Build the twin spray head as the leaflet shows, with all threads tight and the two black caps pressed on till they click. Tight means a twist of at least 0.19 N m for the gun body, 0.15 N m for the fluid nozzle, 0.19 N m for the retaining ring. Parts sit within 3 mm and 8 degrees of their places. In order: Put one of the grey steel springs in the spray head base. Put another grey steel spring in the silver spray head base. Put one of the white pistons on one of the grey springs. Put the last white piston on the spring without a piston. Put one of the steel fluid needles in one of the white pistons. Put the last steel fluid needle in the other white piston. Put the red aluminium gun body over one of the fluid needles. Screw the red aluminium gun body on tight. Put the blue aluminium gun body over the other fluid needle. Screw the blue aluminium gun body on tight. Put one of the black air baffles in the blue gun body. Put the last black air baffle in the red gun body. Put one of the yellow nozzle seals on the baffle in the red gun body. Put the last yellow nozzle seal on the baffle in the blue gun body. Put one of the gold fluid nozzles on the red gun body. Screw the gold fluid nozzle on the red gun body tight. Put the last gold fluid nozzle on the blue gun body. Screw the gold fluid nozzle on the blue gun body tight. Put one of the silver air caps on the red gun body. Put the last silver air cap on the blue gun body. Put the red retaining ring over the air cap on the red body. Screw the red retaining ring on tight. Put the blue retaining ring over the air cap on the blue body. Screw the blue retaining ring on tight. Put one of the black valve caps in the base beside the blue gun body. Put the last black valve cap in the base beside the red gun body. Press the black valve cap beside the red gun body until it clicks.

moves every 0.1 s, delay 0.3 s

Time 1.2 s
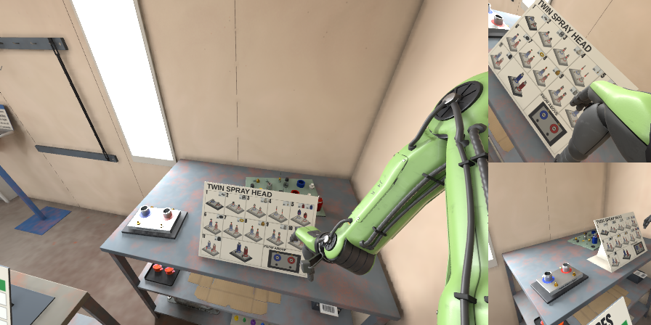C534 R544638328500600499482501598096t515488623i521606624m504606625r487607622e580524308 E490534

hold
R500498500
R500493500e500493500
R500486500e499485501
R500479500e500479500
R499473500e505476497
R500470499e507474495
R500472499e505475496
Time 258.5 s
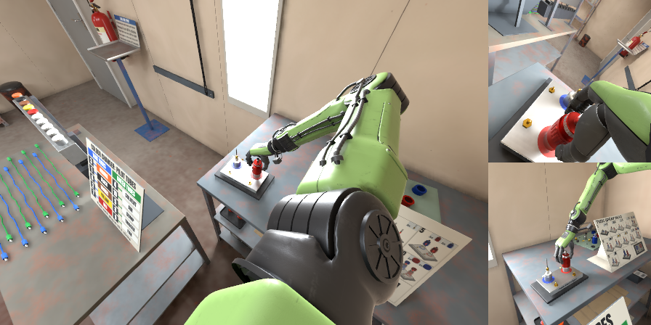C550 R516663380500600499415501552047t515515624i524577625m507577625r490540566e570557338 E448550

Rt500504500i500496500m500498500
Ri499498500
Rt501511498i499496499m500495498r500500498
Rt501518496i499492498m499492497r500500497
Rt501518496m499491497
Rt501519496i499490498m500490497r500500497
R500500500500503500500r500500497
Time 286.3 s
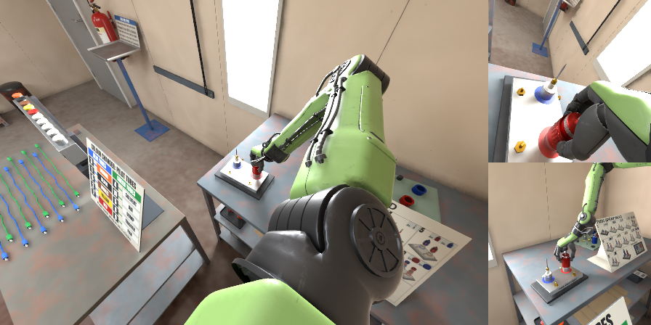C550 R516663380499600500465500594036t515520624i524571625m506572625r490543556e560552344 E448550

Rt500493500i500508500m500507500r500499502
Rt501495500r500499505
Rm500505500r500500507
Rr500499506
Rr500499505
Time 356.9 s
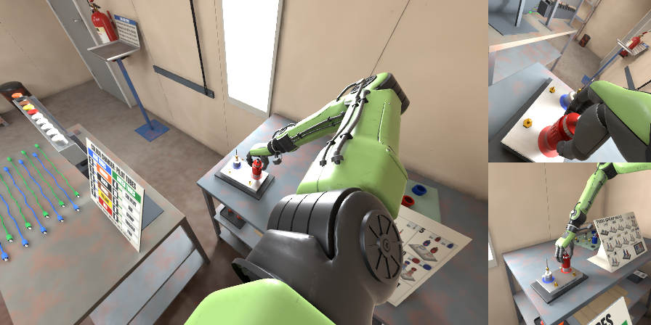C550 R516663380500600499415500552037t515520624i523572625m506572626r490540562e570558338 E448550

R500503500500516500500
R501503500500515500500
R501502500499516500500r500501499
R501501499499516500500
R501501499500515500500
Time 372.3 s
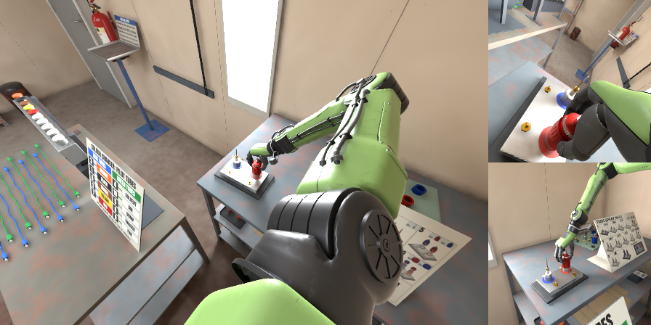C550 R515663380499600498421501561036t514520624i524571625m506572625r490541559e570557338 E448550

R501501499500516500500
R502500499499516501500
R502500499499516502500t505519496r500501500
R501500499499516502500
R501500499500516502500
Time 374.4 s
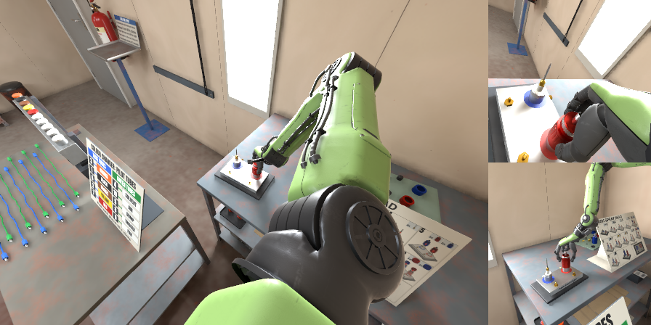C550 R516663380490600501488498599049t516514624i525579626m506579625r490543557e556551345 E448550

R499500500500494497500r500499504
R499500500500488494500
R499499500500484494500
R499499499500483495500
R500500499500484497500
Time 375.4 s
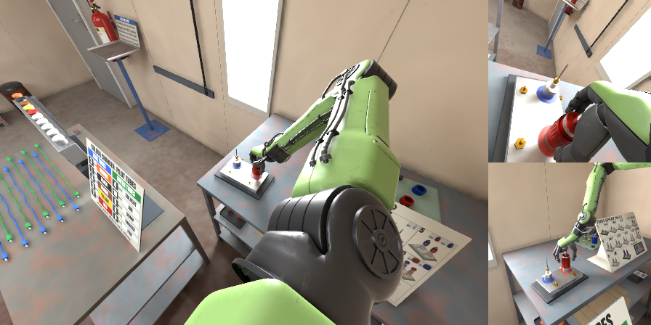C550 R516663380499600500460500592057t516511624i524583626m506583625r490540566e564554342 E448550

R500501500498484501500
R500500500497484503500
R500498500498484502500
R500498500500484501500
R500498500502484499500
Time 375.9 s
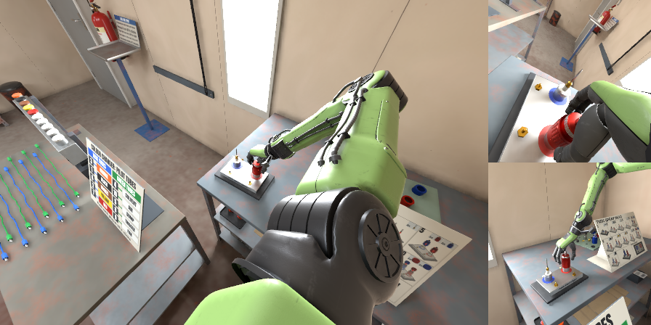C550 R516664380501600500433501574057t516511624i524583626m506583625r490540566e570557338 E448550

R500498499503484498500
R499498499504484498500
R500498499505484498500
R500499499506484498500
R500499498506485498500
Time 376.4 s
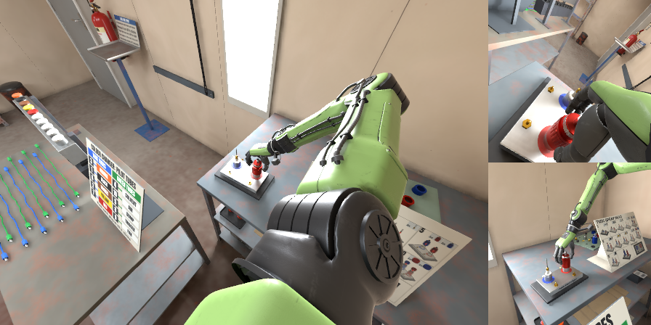C550 R515663380501600500415501552057t516511624i524583626m506583625r490540566e570557338 E448550

R499499499504491498500
R500499500501497499500
hold
hold
R500499499500500500500t499505501i500496500m500496500
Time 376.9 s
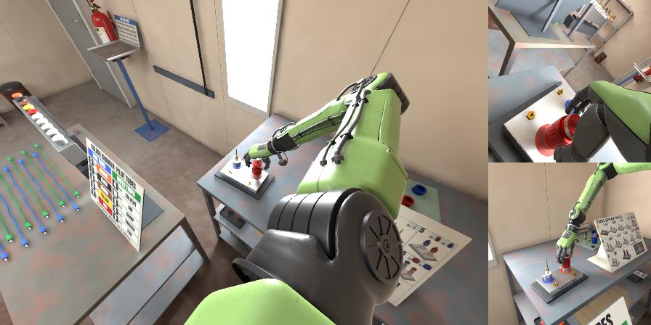C550 R515662380503599510404500529057t516511624i524583626m506583625r490540566e570557338 E448550

Rt499506501i500495500m500495500
Ri500495500m500495500
Rt500504500i500495500m500495500
Rt500504500i500495500m500495500
Rt500504500i500495500m500495500
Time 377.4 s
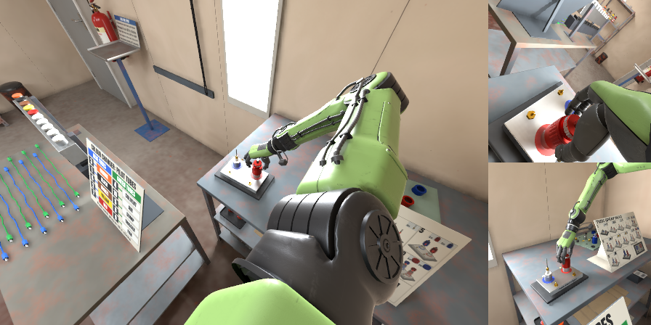C550 R515662380503599510404500528048t515515625i524579626m506579625r490540566e570557338 E448550

Rt500505500i500494500m500495500
Rt500501500i500499500m500499500
Rt501507498i500496499m500497499r500500499
R500500500t501515497i499493498m500494498r500500497
Rt502520495i499491498m500491497
Rt501519496r500500497
R499500500500501500500t501519496i499490498m500490497r500500497
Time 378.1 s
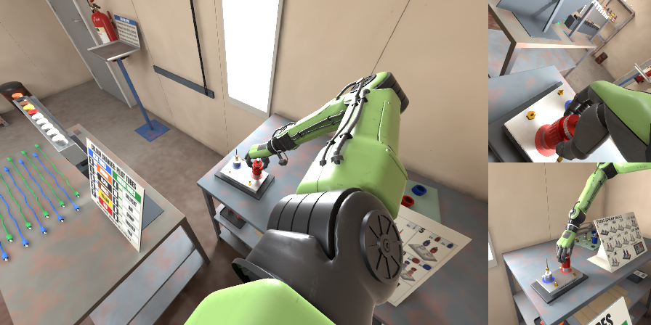C550 R515662380503599510404500528039t515519625i524573626m506573626r490540566e570557338 E448550

R499500500498506501500
R500501501495512502500r500500497
R500501501494516502500
R500502501495516502500r500501497
R501503501495516502500
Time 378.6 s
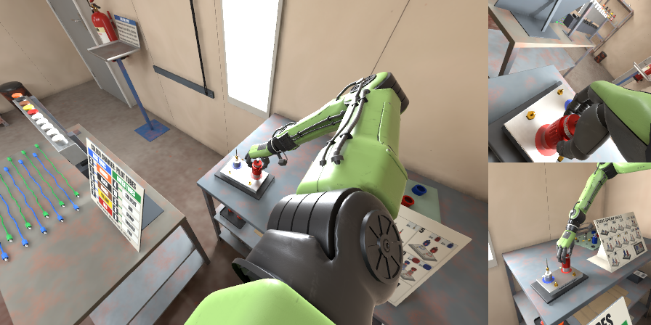C550 R515662380503600509405500531037t515520624i524572625m507572625r490540561e570557338 E448550

R501503501495517502500
R501504500497517502500t504520496m499492498r500501498
R501504500499516501500
R501504499501516499500
R501503499503517497500
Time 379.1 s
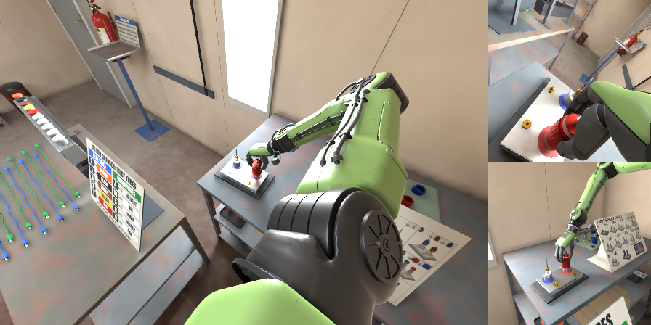C550 R515663380500600499418501557036t514520624i524571625m507572624r490541558e570557339 E448550

R501502499502517498500
R501501499500516500500
R502501500499516501500
R502501500499516501500
R501501499499517501500
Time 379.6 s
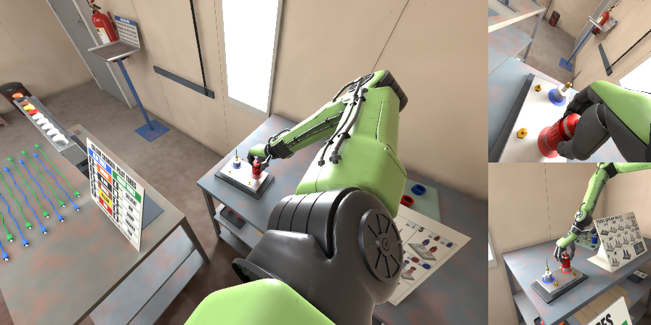C550 R515663381501600501438500578036t514520624i524571625m506572624r490542556e569557339 E448550

R501501499500517502500
R501501500500516503500
R501501500500516504500
R502501499500517505500
R502501499500516506500
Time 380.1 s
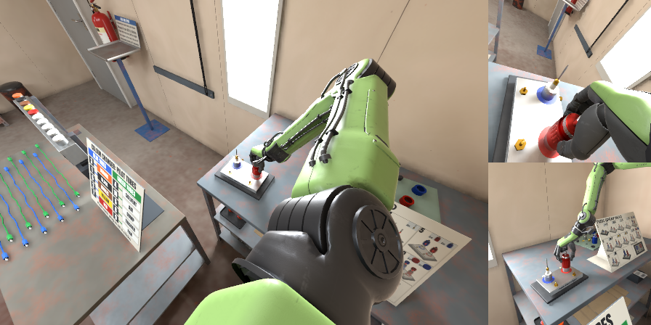C550 R516663380499600500463500593036t514520624i524571625m506572625r490542556e562553343 E448550

R501501500500510504500
Rt503515497i498492498m500494498r500501500
Rt501505500i499497500m500498500r500501500
Rt500499500i500501500m500501500r500499500
Rt500498500i500502500m500502500r500499500
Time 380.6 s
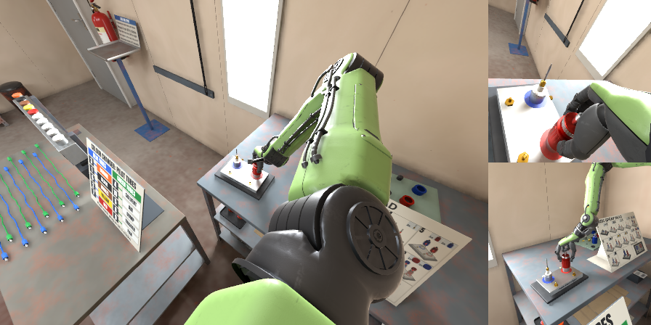C550 R516663380490599501488497599036t514521624i524572625m506572625r490542556e557551345 E448550

Rt500497500i500503500m500503500
Rt500496500i500504500m500504500
Rt500492500i500509500m500508500r500499504
Rt500494500r500498506
Rr500499508
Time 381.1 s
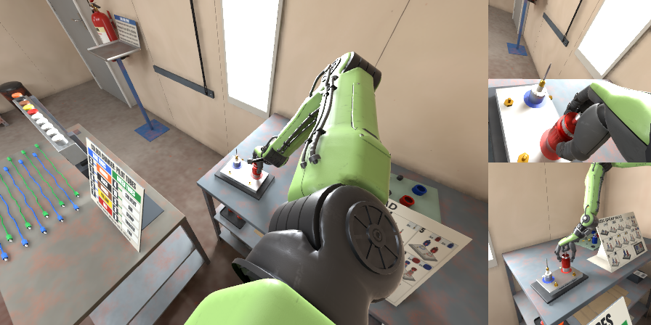C550 R516663380490600501489498599042t515518625i524574625m506575625r490542556e556551345 E448550

hold
R500500499500499500500r500500504
R500500499500493497500m501500501
R499500500500487495500
R499499501500485494500
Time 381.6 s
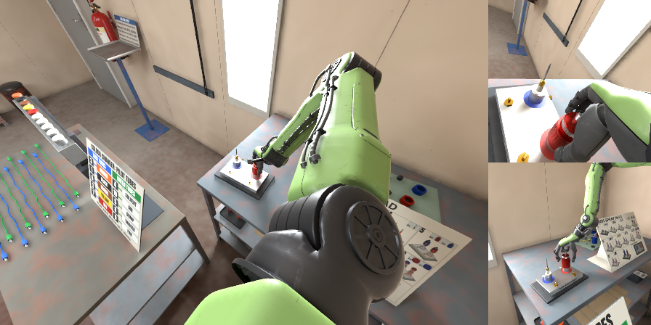C550 R516663380490600501489497599057t514511625i524583625m506582625r490540564e556551345 E448550

R499499500500484495500
R499500499500484496500
R499500499500484498500
R499500500500484498500
R500501500501484499500
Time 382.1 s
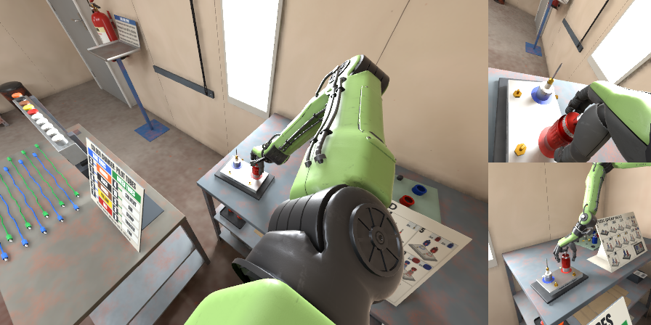C550 R516663380498600500469499595057t514510625i524583625m507583626r490540566e561552343 E448550

R500501500501484499500
R499501500500484499500
R500501500498483501500
R500500501496484503500
R501499501497484502500
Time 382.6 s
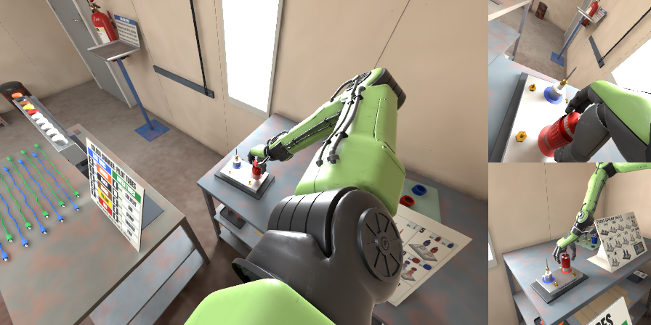C550 R516664380501600501443500582057t514510625i524583625m507583626r490540566e569556339 E448550

R500498500500484501500
R500498499503484500500
R500498499504484498500
R499498498505484497500
R499498499505484497500
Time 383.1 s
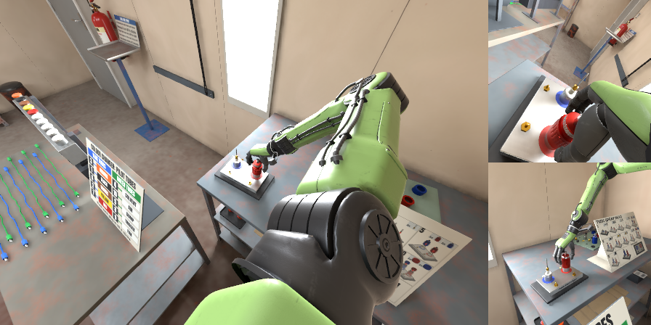C550 R515663380500600498421501561057t514510625i524583625m507583626r490540566e570558338 E448550

R499498499505484498500
R500498498505485498500
R500499498504491499500
hold
R500500500
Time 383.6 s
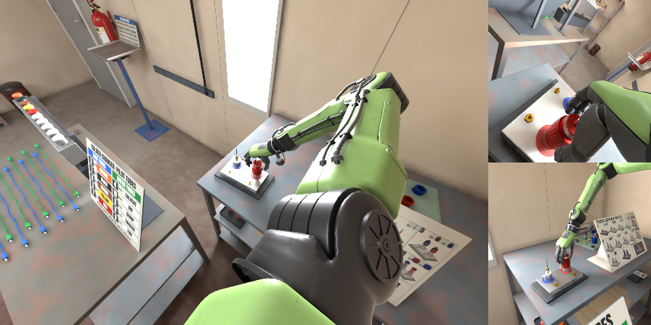C550 R515663380503600507407500536057t514510625i524583625m507583626r490540566e570557338 E448550

hold
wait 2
Rt501505500i500495500m500494500
hold
Ri500495500m500494500
Rt500504500i500495500m500494500
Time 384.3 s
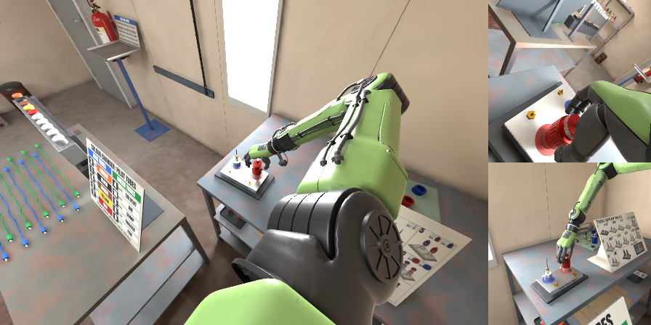C550 R515663380503599510404500529057t514510625i524583625m507583626r490540566e570558338 E448550

Rt500504500i500495500m500494500
Rt500504500i500495500m500494500
Rt500504500i500494500m500499499
Rt500501500i500494500
Rt500504499i499498499m500496498
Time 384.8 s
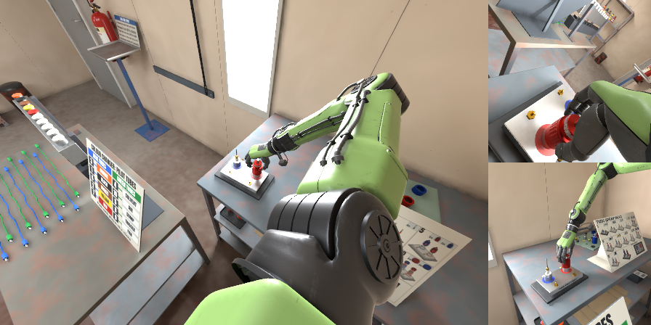C550 R515663380503599510404500529042t515517625i524575626m507574626r490540566e570558338 E448550

Rt500511498i499496499m500492498r500500498
R500500500498503500500t501515497i499493498m499490498r500500497
R500501500496509501500t501513498i499493499m499491498r500500497
R500501501495514502500r500500497
R501501501495516503500m500492498r500500497
R501502501495516502500t502515497m500492498r500500497
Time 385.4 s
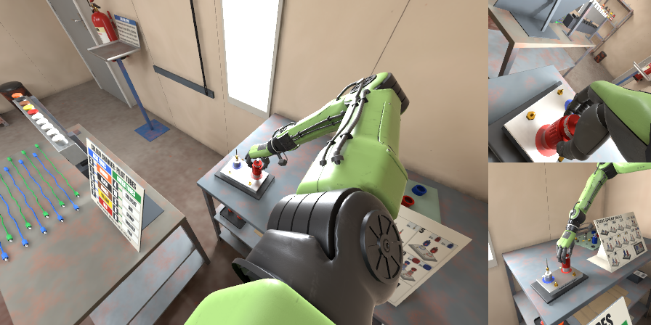C550 R515663379503600509405500530037t515520624i524572625m506572625r490540564e570557338 E448550

R501503501495517502500t502517496i499492498m500491497r500500497
R501503500496517502500t502519496i499491498m500490497r500501497
R501503500497517501500
R501504499499516500500i499492498r500501498
R501504499502516498500r500501499
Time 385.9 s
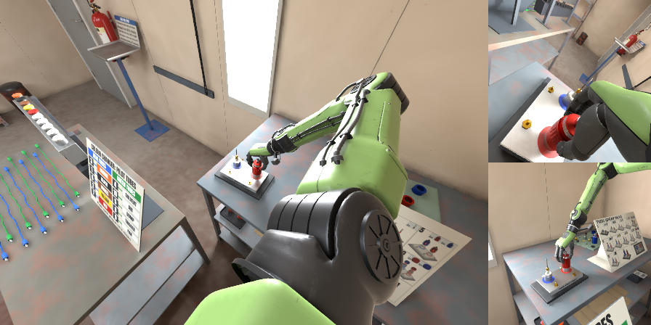C550 R515663380500600499418500557036t515519624i524571625m506571625r490540559e570557338 E448550

R501502498503517497500
R501502499502517498500m500491498r500501499
R501501499500516501500
R501500499499516502500
R502500499499516502500
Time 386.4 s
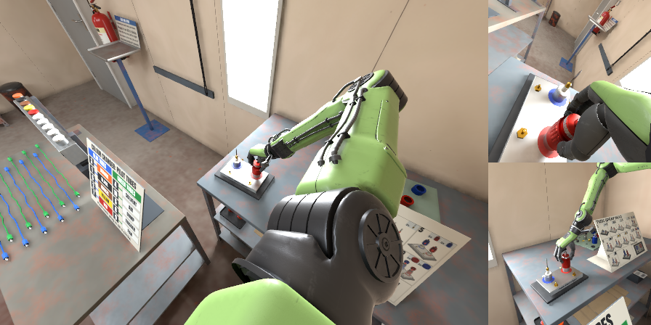C550 R515663380502600501438500578036t514520624i524571625m506571625r490542557e569557339 E448550

R501501500499517501500
R501501499499517502500
R500501499500516503500
R501501499500516505500
R501501499500516506500
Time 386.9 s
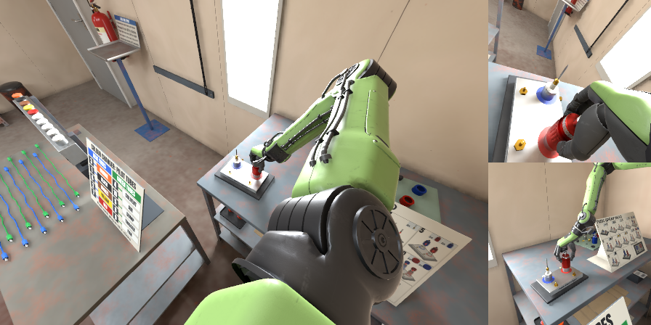C550 R516663380499600500463500593036t514520624i524571625m506572625r490543556e563553342 E448550

R501501499500513506500t504518496
hold
R500501499500502501500t502509499i499496499m500495499
Rt499500500i500499500m500499500
Rt499498500i500501500m500501500
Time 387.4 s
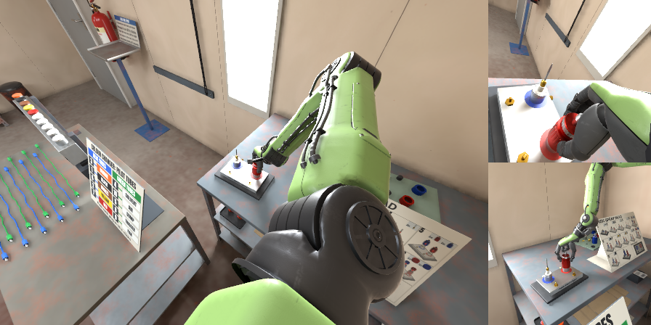C550 R516663380490600501488498599036t514520624i524571625m506572625r490543556e556551346 E448550

Rt499497500i500502500m500503500
Rt500497500i500504500m500504500
Rt500493500i500508500m500509500r500499502
Ri500508500m500508500r500499505
Rt501496500r500497506
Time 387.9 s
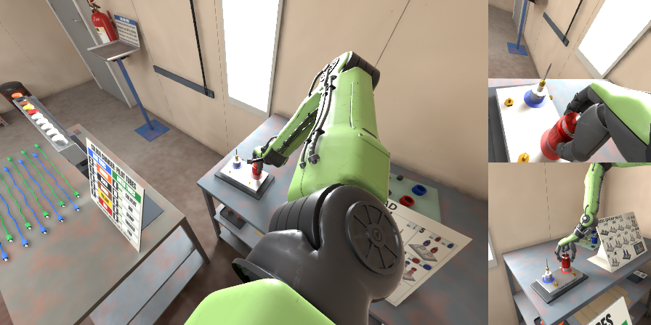C550 R516663380490600501489498599042t514517624i524574625m506575625r490543556e555551345 E448550

Rr500498506
Rr500499505
R500500500500497499500
R499500500500490496500
R499499500500485494500r500500501
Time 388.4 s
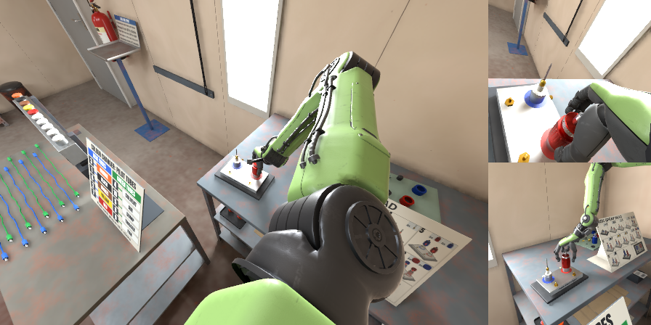C550 R516663380490600501488498599056t515511624i524582625m506583626r490540563e556551345 E448550

R499499500500484494500
R500499500500484496500
R500500500500484497500
R500500499500484498500
R499500499501484499500
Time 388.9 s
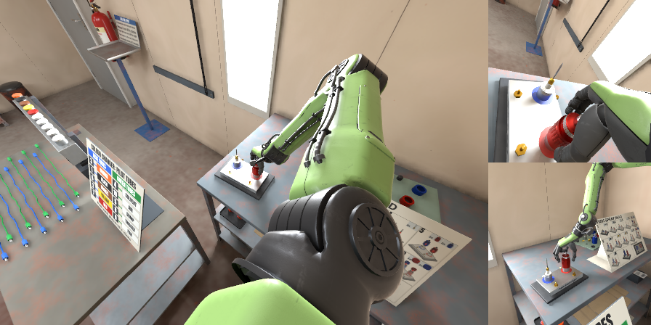C550 R516663380497600500471499596057t515511624i524582625m506583626r490540566e559551344 E448550

R499501500501484499500
R500501500501484499500
R500502500499484500500
R500501501497484502500
R500500501497484503500
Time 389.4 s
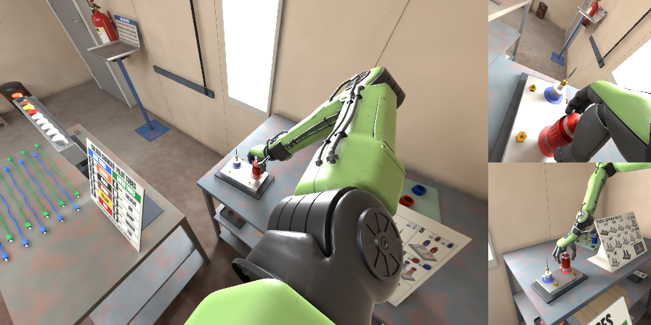C550 R516663380501600500445500583057t515511624i524582625m506583626r490540566e568556340 E448550

R500499500499484502500
R501498499501484500500
R500497499503484498500
R500498499504484498500
R499498499505484498500
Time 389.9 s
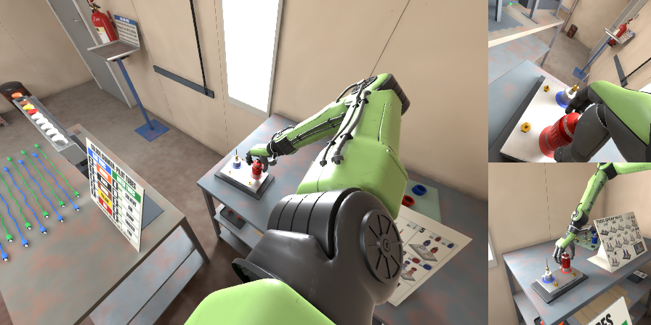C550 R515664380499600498423501564057t515511624i524582625m506583626r490540566e571558338 E448550

R500499499505484498500
R500499499506484497500
R500499499505487498500
hold
hold
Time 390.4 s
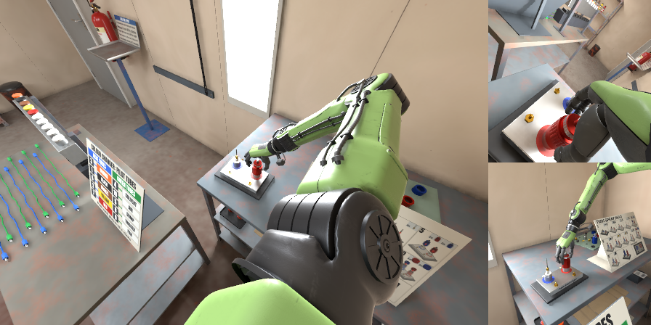C550 R516663380502600507407500536057t515511624i524582625m506583626r490540566e570558338 E448550

hold
Rt500505500i500495500m500495500
hold
Rt500505500i500495500m500495500
Rt500504500i500495500m500495500
Rt500504500i500495500m500495500
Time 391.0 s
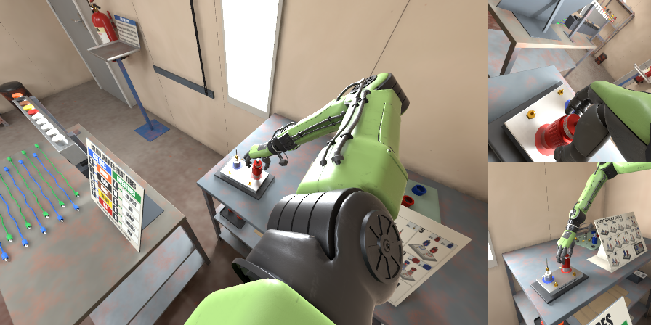C550 R516663380503599510404500528052t515513624i524580625m506581626r490540566e570558338 E448550

Rt500504500i500495500m500495500
Rt500504500i500498500m500495500
Rt499500500i499500500m500499500
Rt500506499i499496499m500497498
Rt501513498i499493499m500494498r500500497
R500500500499503500500
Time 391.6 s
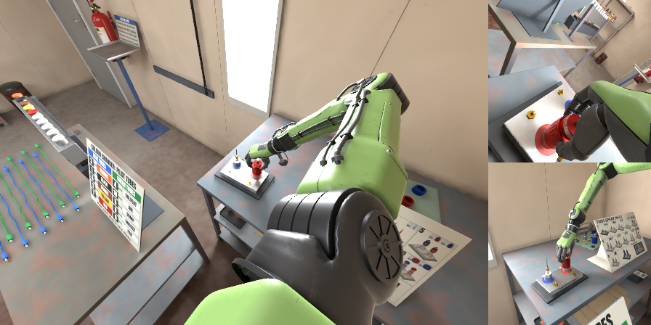C550 R516663380503599510404500528040t515519624i524574625m506573626r490540566e570558338 E448550

R500501500496510501500t501513498i499492499m500493498r500500497
R500501501495514502500r500500497
R500502501494516503500m500492498
R500502501495516503500t502515497i499492498r500500497
R501502501495517502500t503517496i499491498m500491498r500501497
R501503500496517501500t503519496
